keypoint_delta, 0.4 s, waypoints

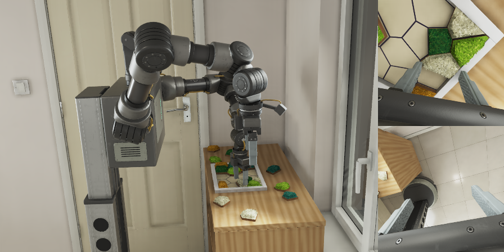R 154 462 1181, 0 100 0, -4 0 -100, 110. L 193 855 1859, 0 100 0, 41 0 -91, 70. Base. Camera 895, -2 30 95, 100 5 0

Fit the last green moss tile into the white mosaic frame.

R500500500 L500469517505500501495500497 B500500500
